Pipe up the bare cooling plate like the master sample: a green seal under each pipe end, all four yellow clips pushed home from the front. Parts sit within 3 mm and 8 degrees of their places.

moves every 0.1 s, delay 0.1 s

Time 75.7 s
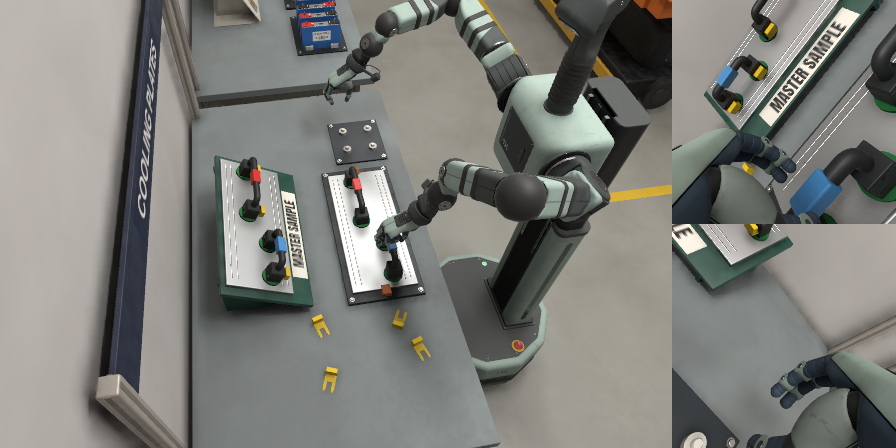C553 R504761572500600500401500483035t513515605i520563605m505563606r492534555e590697604 L538768440499600500599501515037t512485604i519436605m506436605r491466555e588677398

L505494459500509500500e536516449
L505501451500514500500e546527443
L505506450500518500500
L505511451500521499500
L505516453500521499500
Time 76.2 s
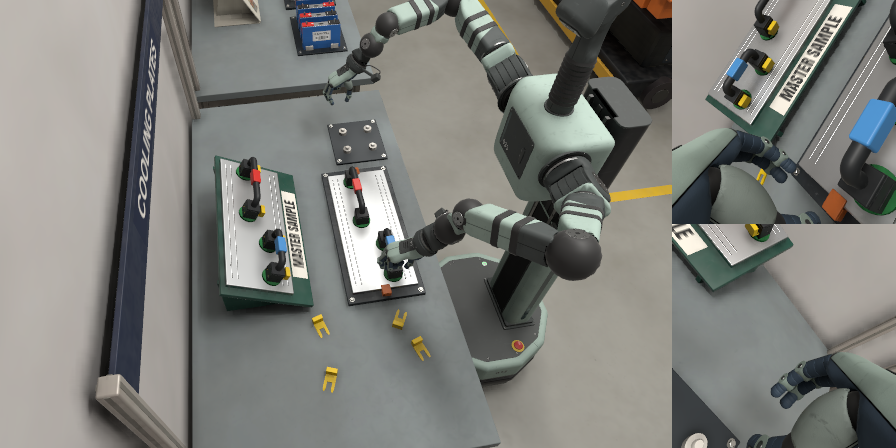C553 R504761571500600500401500483035t513515605i520563605m505563606r492534555e590697604 L539768419499600501600501492037t512485604i519436605m506436605r491466555e606687376

L505520455499518500500
L505523457499514500500
L503523466500509500500
L502522476500505500500
L502518488
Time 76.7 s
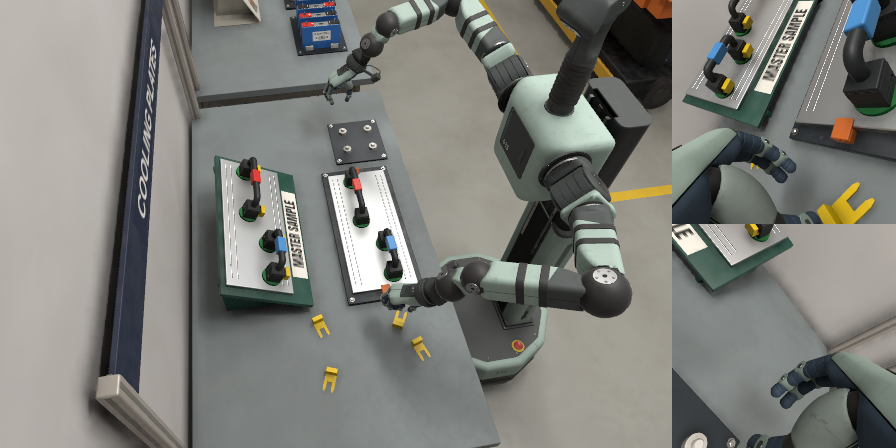C553 R504761572500600500401500483035t513515605i520563605m505563606r492534555e589697604 L540781396500600501594500466037t512485604i519436605m506436605r491466555e622703364

L502514496499501500500
L501507500
hold
hold
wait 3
L501499501
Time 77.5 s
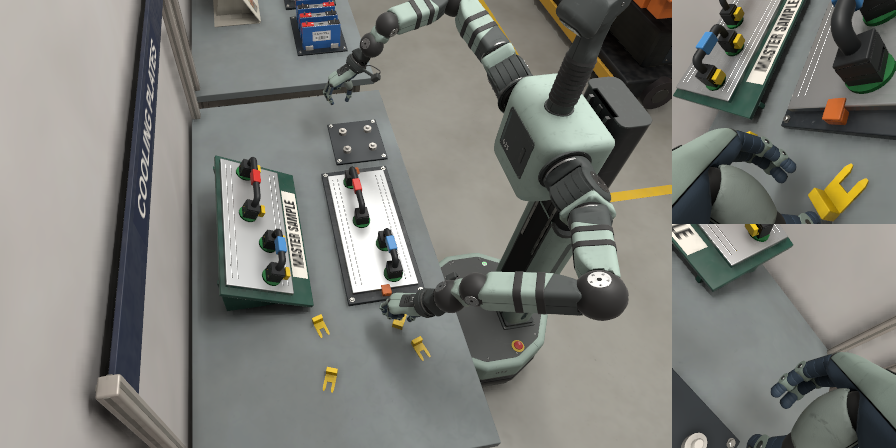C553 R504761572500600500401500483035t513515605i520563605m505563606r492534555e589697604 L540785395500600500594500465037t512485604i519436605m506436605r491466555e621704364

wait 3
Lt500501501i500498501
Lt500506502i499492502m499508497
Lt500515501i496484501m499521483
Lt501521500i496480499m499527466
Lt500519498i495483497m500518466
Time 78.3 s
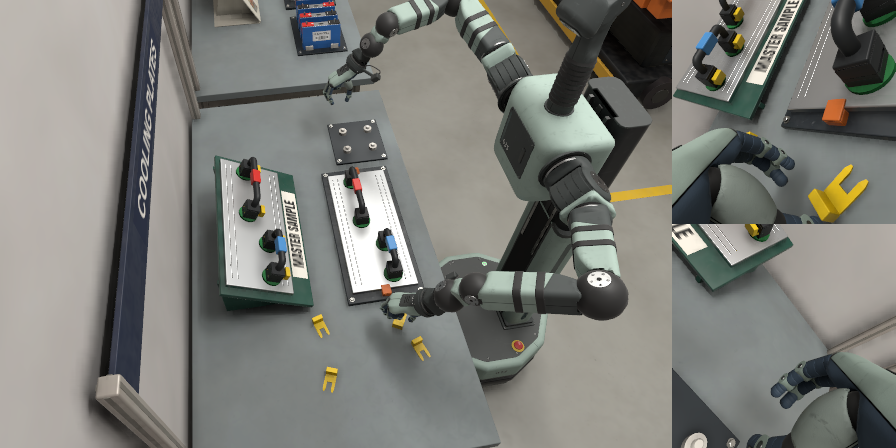C553 R504761572500600500401500483035t513515605i520563605m505563606r492534555e589697604 L540784396500600500594500465042t512491605i518428607m505444600r491466555e621704364

Li498490497m500507475
Li497496499m501502491
Lm501501495
hold
L501501500t500497501i499504501m500500497
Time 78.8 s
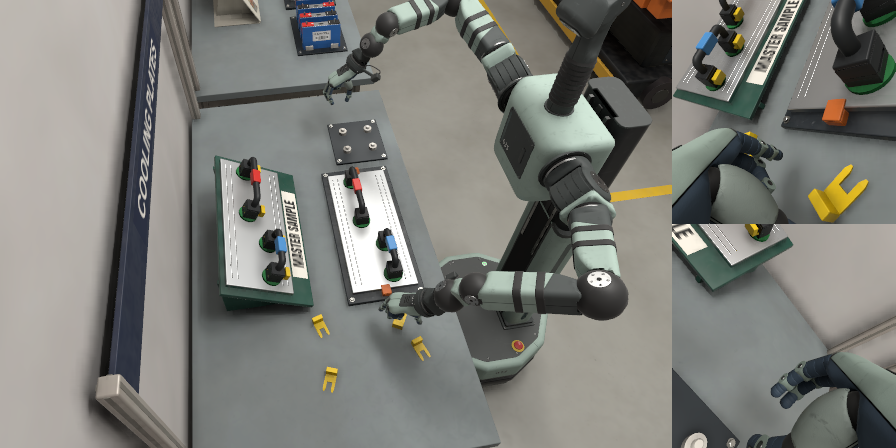C553 R504761572500600500401500483035t513515605i520563605m505563606r492534555e589697604 L540784396500600500594500465059t512510603i513412604m505464565r491466555e621704364

L501504499t500494501i500508501
L501507498t500491501i500511501
L501509498t500489500i500511500
L500510498t500489500i500510500
L501512499t500489500i500511500
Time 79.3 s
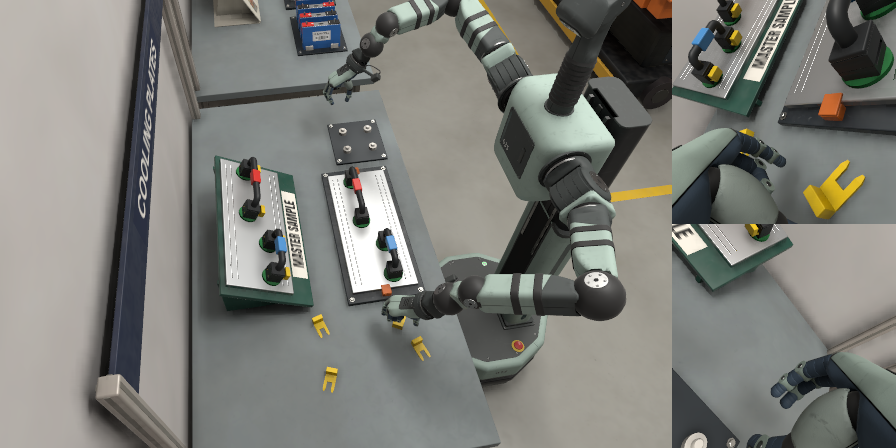C553 R504761572500600500401500483035t513515605i520563605m505563606r492534555e589697604 L540787395500600500594500465045t512501605i513423605m505464562r491466555e620705364

L501512499t500489500i500506500
L501512499t500495500i500505500
L500509499t500497500i500504500
L501507500t500498500
L501504500t500501500i500501500
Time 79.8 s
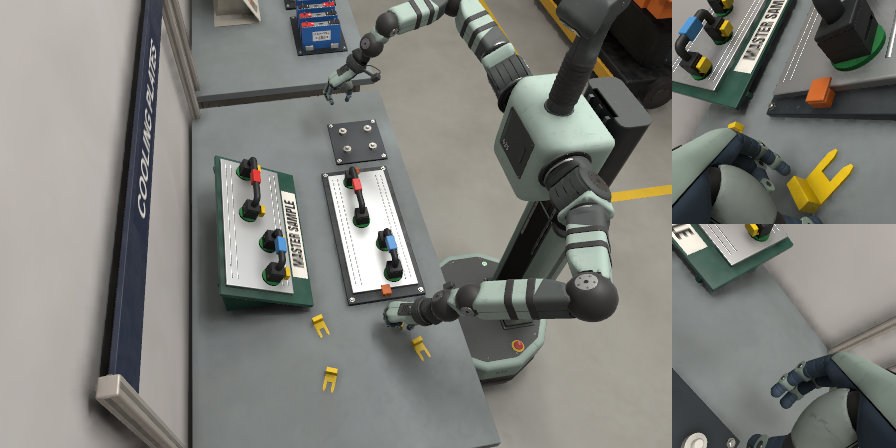C553 R504761572500600500401500483035t513515605i520563605m505563606r492534555e589697604 L540794394500600500594500465027t512489605i513434605m505464562r491466555e618707365

L501502500t500496500i500505500
Lt500499500i500501500
Lt500498500i500502500
Lt500499500i500498500
Lt500497500i500503500
L502499501t500493500i500507500
Lt500491500i500510500
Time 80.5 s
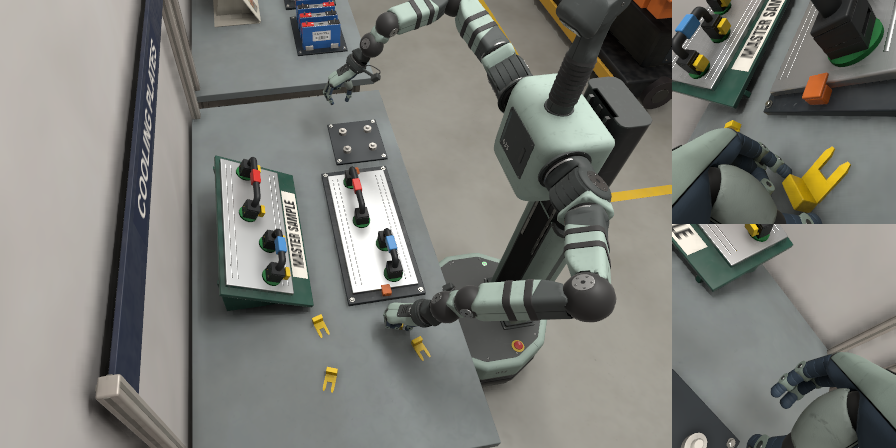C553 R504761572500600500401500483035t513515605i520563605m505563606r492534555e590697604 L540795394500600500594500465022t512485605i513438605m505464562r491466555e617707365

Li500505500
Li500505500
Li500504499
Lt501493498i501508498m500500498r500500499
Lt501489497i502512497m500500497r500500497
L501496500i502511497
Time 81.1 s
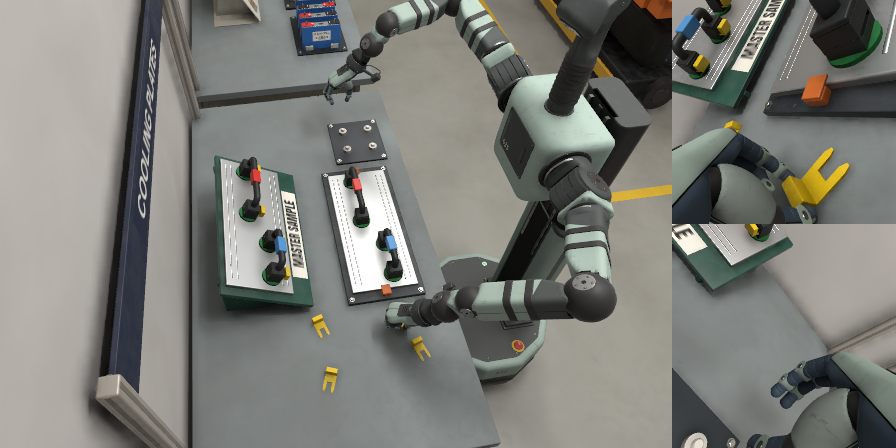C553 R504761572500600500401500483035t513515605i520563605m505563606r492534555e590697604 L540795395500600500594500465013t512480605i512444605m505464562r491466555e618707365

L501488500500498501500t501488497i502512497m500500497
L503478503500492501500r500500498
L507470511500485500500m500500497r500500498e512494498
L511468517500478500500
L513473520500473500500m500500497r500500498
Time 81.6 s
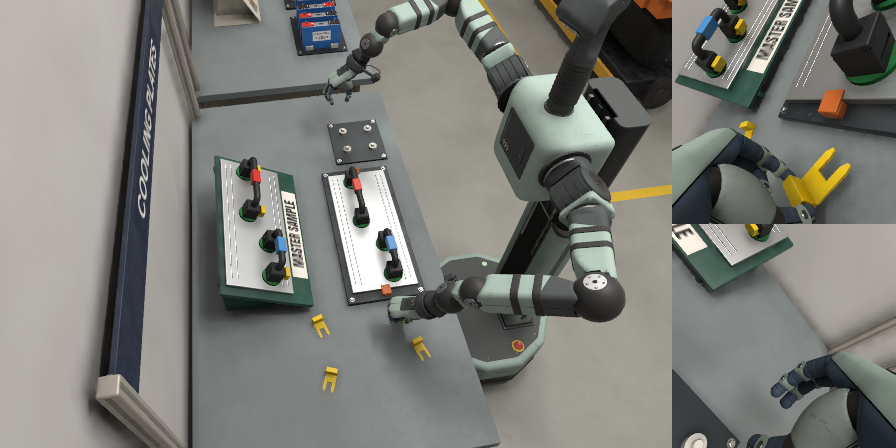C553 R504761572500600500401500483035t513515605i520563605m505563606r492534555e590697604 L541787396500600500597500476012t513479604i513444606m505463557r491466551e621705364

L513480521500471500500
L512485520500469499500m500500498r500499498
L511489518500469499500
L509491518500470500500m500499498r500499498
L509492517500470500500
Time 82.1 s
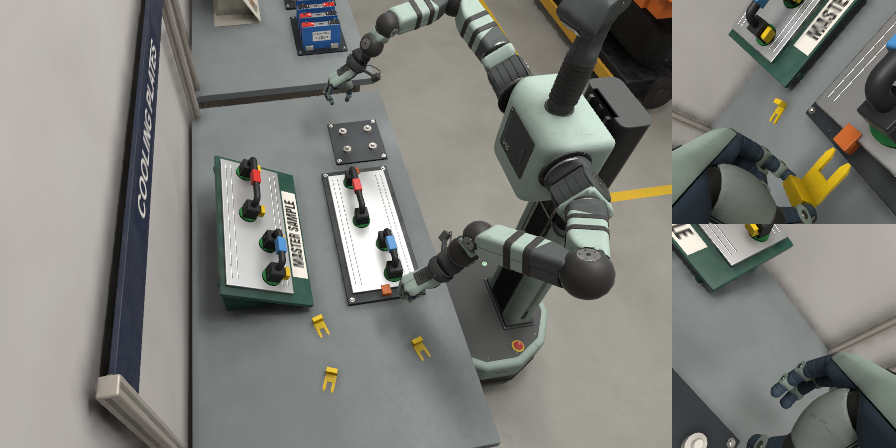C553 R504761572500600500401500483035t513515605i520563605m505563606r492534555e589697604 L548776407500600500594500533012t513479604i513444606m505463554r491465549e605688376

L510493517500469500500
L510494516500468500500e457466566
L511496516501468500500r500499499e467466573
Re498502500 L510496516500469501500e477475567
L511497517500470500500e484486557
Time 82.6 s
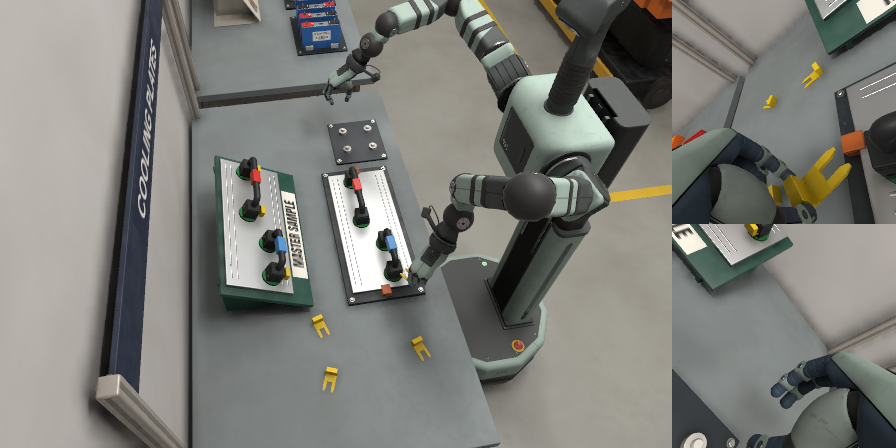C553 R504761572500600500401500483035t513515605i520563605m505563606r492534555e590697604 L553773416500600500562500578013t513479604i513444606m505462553r491465547e586672410

L511498518500469500500e489492549
L511499520500469500500
L512503523500470500500e489504535
L512508526501471500500e489507535
L509515525501475500500
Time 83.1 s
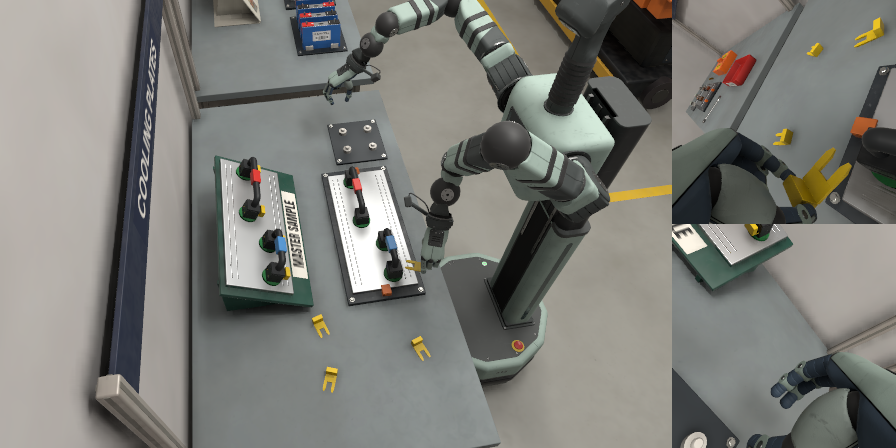C553 R504761572500600500401500483035t513515605i520563605m505563606r492534555e589697604 L558773426500600499517501599013t513479604i513444606m505462553r491464546e582670428

L503522520500480500500
L498524512500486500500
L495519504500493500500
L496511500501498500500
L499504499
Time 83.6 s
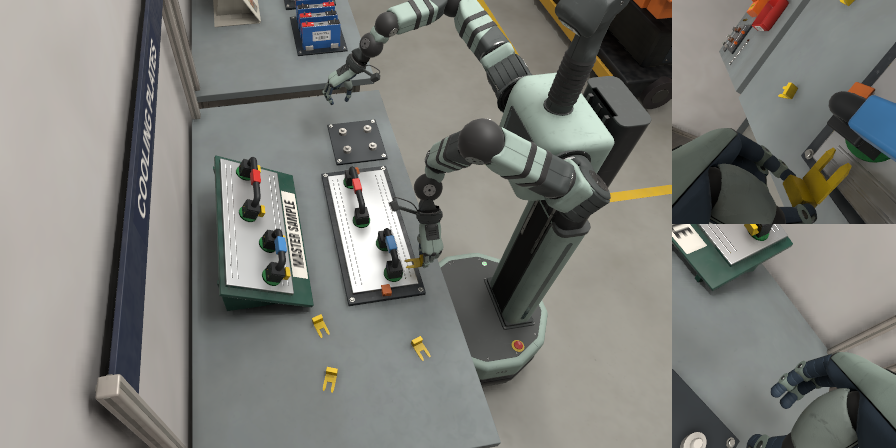C553 R504761572500600500401500483035t513515605i520563605m505563606r492534555e589697604 L558784435500600499484501599013t513479604i513444606m505462553r491464546e574681438

L501500499
L501499499500500500500
hold
hold
hold
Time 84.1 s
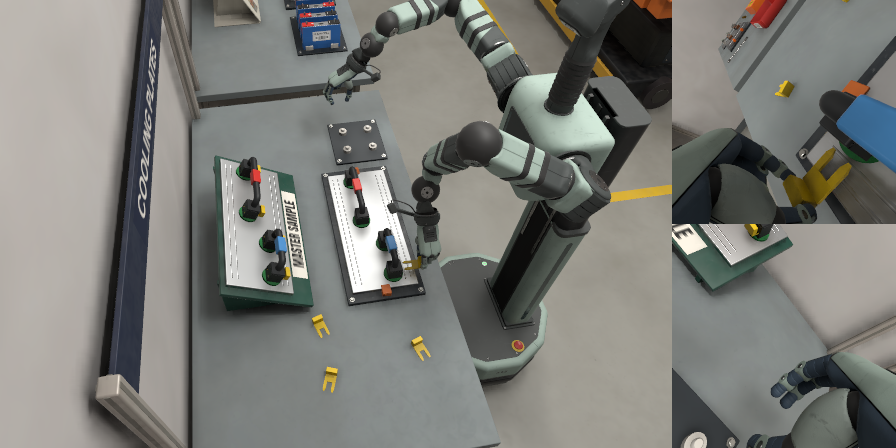C553 R504761572500600500401500483035t513515605i520563605m505563606r492534555e589697604 L558784435500600500484500599013t513479604i513444606m505462553r491464546e574681438

hold
L502500498
hold
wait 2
L502500498499499500500
L502501496
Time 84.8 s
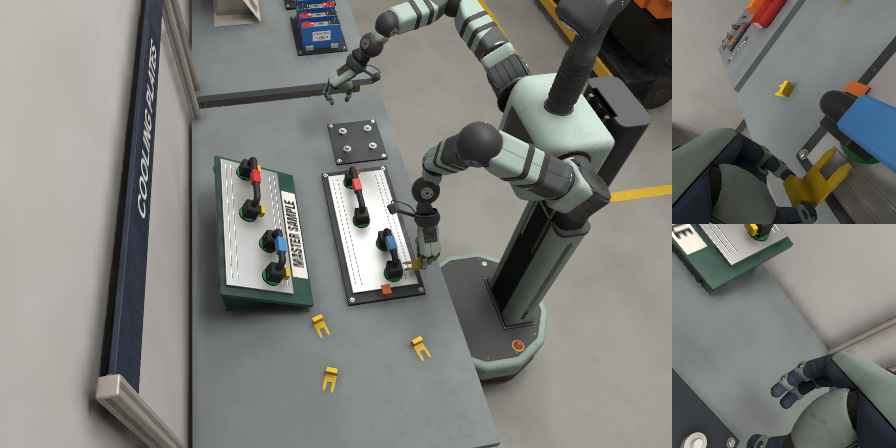C553 R504761572500600500401500483035t513515605i520563605m505563606r492534555e589697604 L558785435500600500484500599013t513479604i513444606m505462553r491464546e574681438

L502501495499499500500t502488497i501513496
L501501496499499500500
L501500497
hold
hold
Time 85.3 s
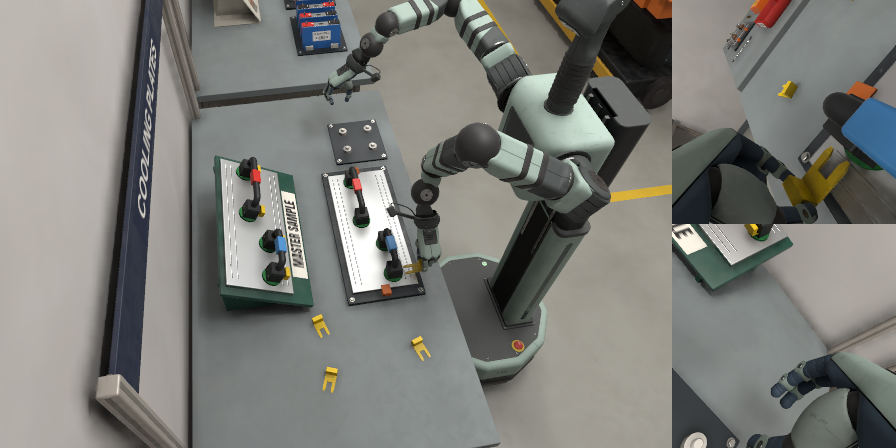C553 R504761572500600500401500483035t513515605i520563605m505563606r492534555e589697604 L558785433501600498482502598013t514479604i512445605m505463553r491464546e573682438

hold
L499500499500502500500
L497500499500504499500
L495499499
L494499498
L495500498500501500500
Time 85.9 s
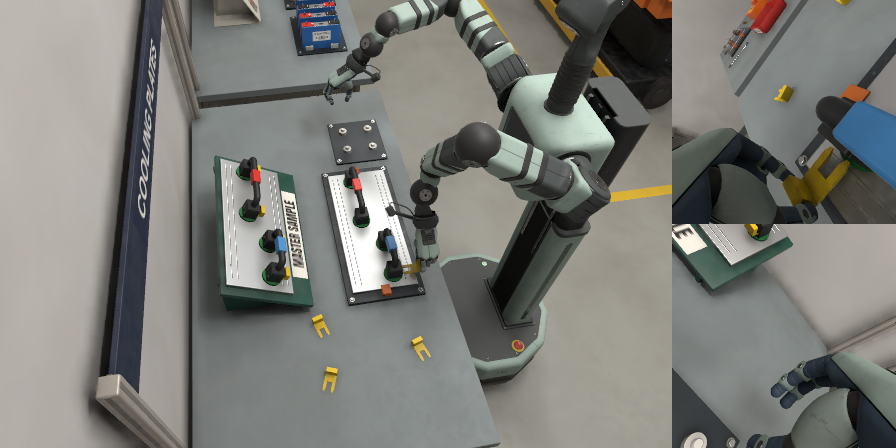C553 R504761572500600500401500483035t513515605i520563605m505563606r492534555e589697604 L557785433502600498486502599013t514479604i512445605m505463553r491464546e573682439

L496500498
hold
hold
Lt500488497
hold
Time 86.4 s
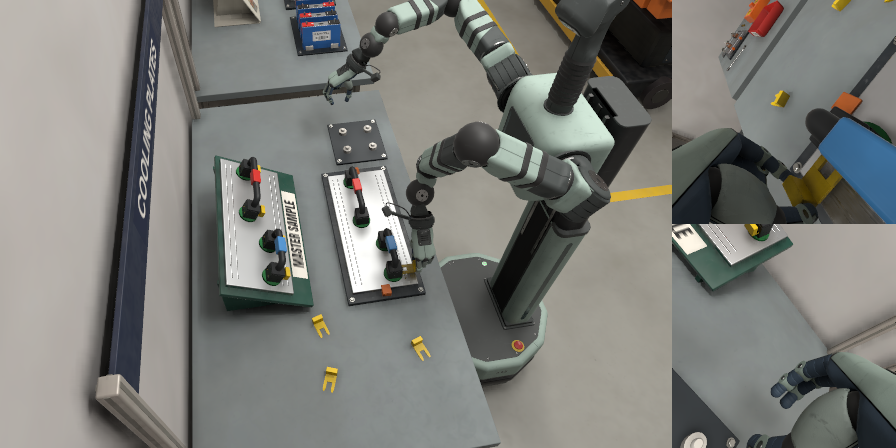C553 R504761572500600500401500483035t513515605i520563605m505563606r492534555e589697604 L554785433502600498487502599013t513479604i512445605m505463553r491464546e573682439

L500500499
L497500498
L493500498501499500500
L490499497
L488500496
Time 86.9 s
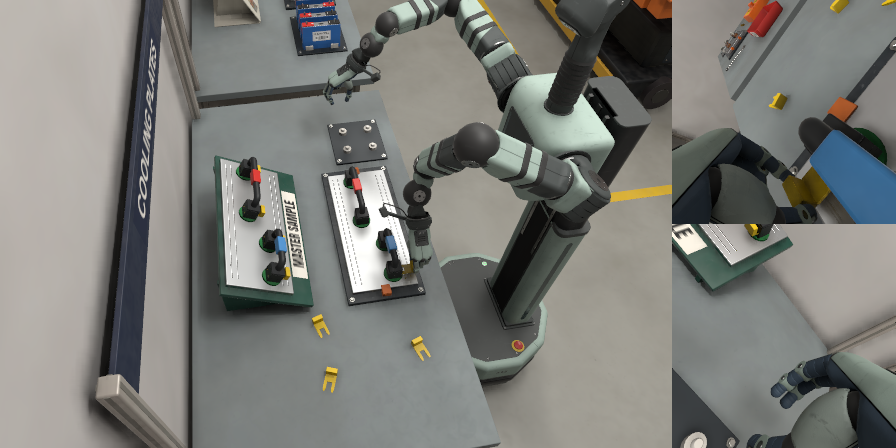C553 R504761572500600500401500483035t513515605i520563605m505563606r492534555e589697604 L551785432502600499486502599013t513479604i512445605m505463553r491464546e573683439

L489500497
L491499498
hold
hold
L501500499
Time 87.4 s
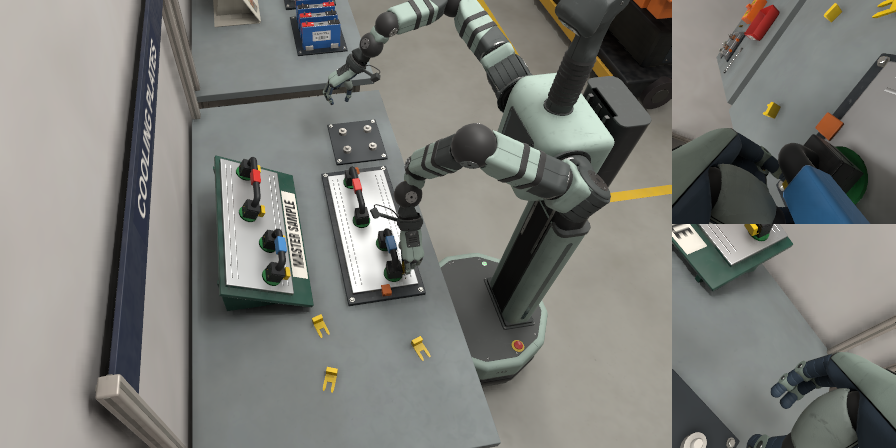C553 R504761572500600500401500483035t513515605i520563605m505563606r492534555e590697604 L547785431502600499486502599013t513479604i512445605m505463553r491464546e572683440

hold
Lt500491498i501509497
Lt500497499i500503499
Lt500501500i500499500
hold
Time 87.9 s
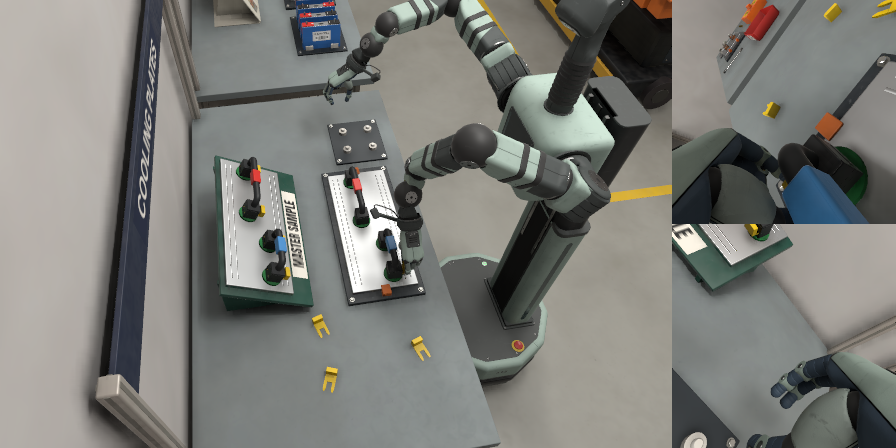C553 R504761572500600500401500483035t513515605i520563605m505563606r492534555e590697604 L547785431502600499486502599014t512480604i512444605m505463553r491464546e572684440

Lt500501500i500499500
hold
Lt500503500i500497500
Lt500506500i500493500m500501503r500501503
Lm500501506r500502505
Lt500503500m500502506r500502507
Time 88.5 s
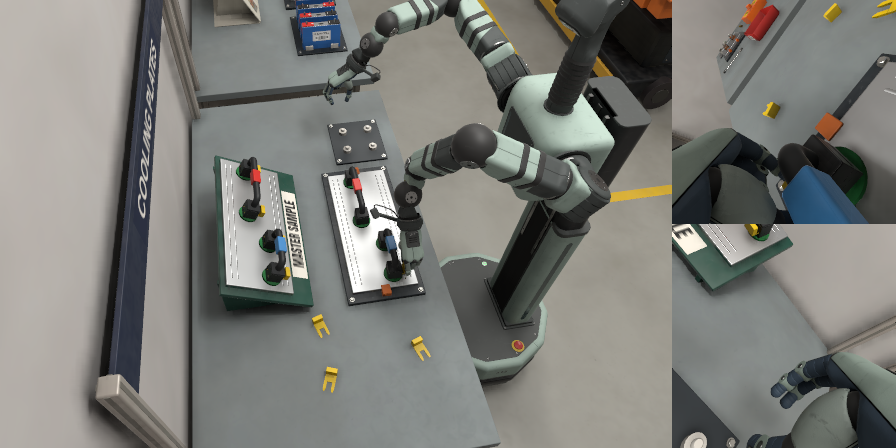C553 R504761572500600500401500483035t513515605i520563605m505563606r492534555e590697604 L547785431502600499486502599019t512483604i512440605m505463553r491464547e572684440

Lm500500505
Lm500500504r500500504
L502498499m500499503
L502492500
L503486498500501500500
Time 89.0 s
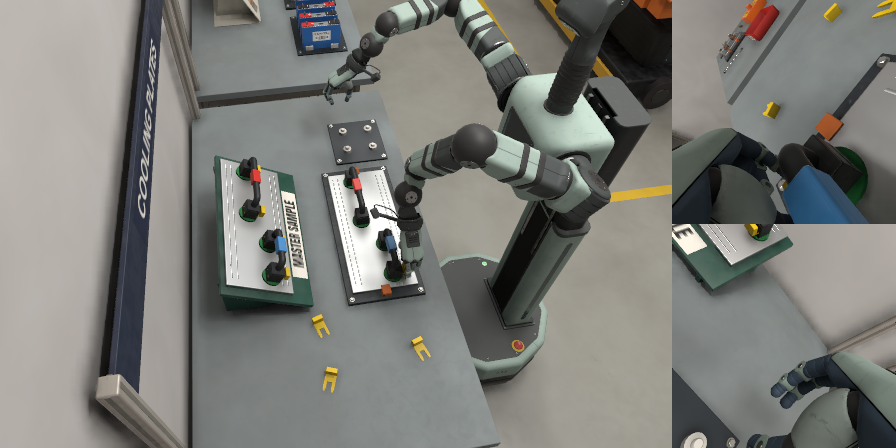C553 R504761572500600500401500483035t513515605i520563605m505563606r492534555e590697604 L547785431502600499486502599024t512486604i512436605m505464561r491466555e572683440

L504482490500504498500m500500501
L505482480500509497500
L505487468500517494500
L505492461500525492500
L504496463500529490500
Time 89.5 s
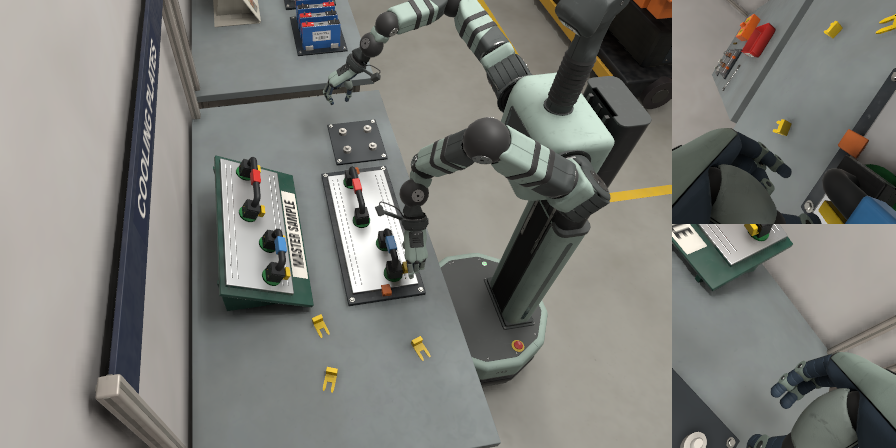C553 R504761572500600500401500483035t513515605i520563605m505563606r492534555e590697604 L548777424506600498500502600024t512486604i512436605m505464562r491466555e577676434

L503497469499529490500
L503498473497529491500
L503499473496530491500
L504501472495530491500
L503503471494530492500e506499480
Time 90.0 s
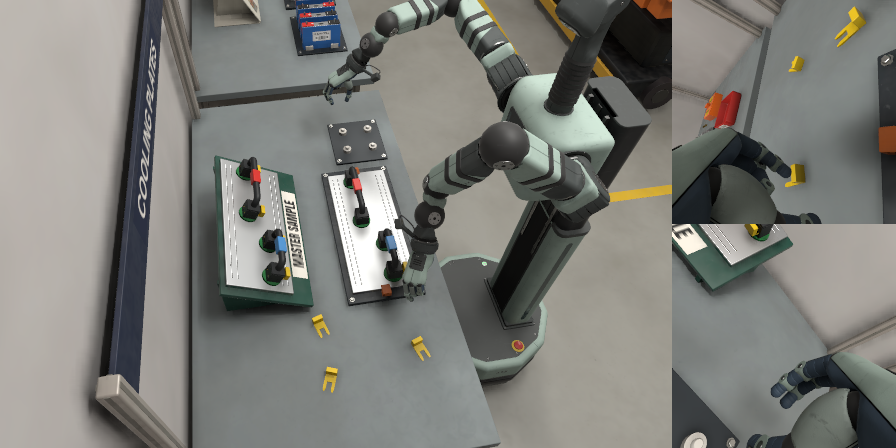C553 R504761572500600500401500483035t513515605i520563605m505563606r492534555e590697604 L550776405521596484556501583024t512486604i512436605m505464562r491466555e582670424

L503505466494529493500
L504507463493527494500
L504510465494521495500
L504514473496514497500
L503516484498508499500
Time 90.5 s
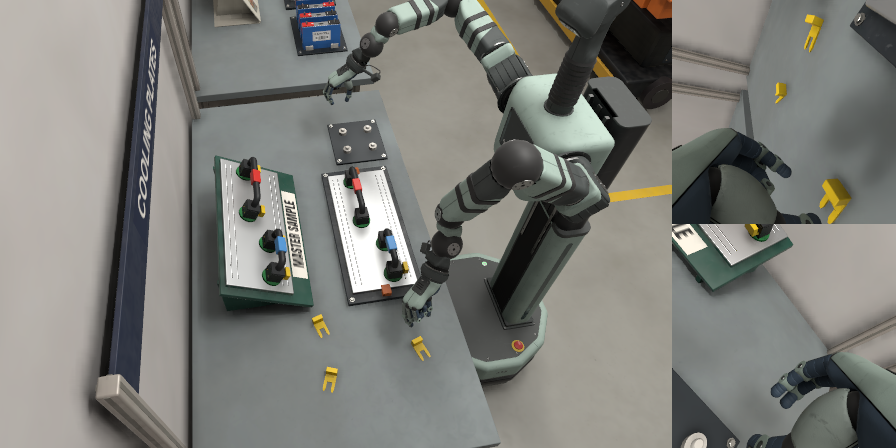C553 R504761572500600500401500483035t513515605i520563605m505563606r492534555e590697604 L551779389520591465586500551024t512486604i512435605m505464562r491466555e585671413

L502514494
L501509500
hold
hold
hold
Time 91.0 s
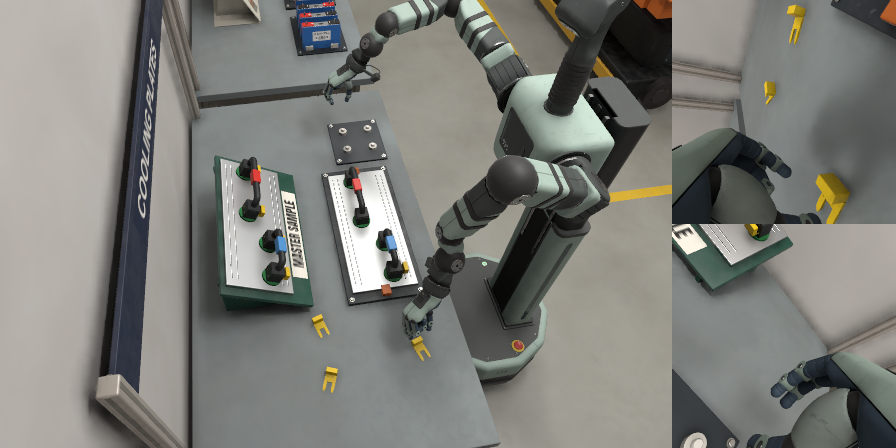C553 R504761572500600500401500483035t513515605i520563605m505563606r492534555e590697604 L551785385519591462589500545024t512486604i512435605m505464562r491466555e583676409

L501505498
L501511497
L501516497
L501518497500499500500
L501517498
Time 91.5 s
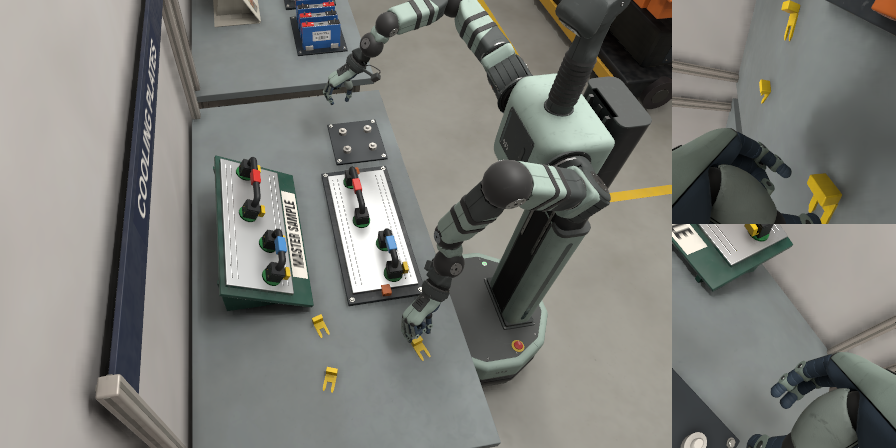C553 R504761572500600500401500483035t513515605i520563605m505563606r492534555e590697604 L551789384519591462589500545024t512486604i512435605m505464562r491466555e581679409

L500514498
L501508499
hold
hold
hold
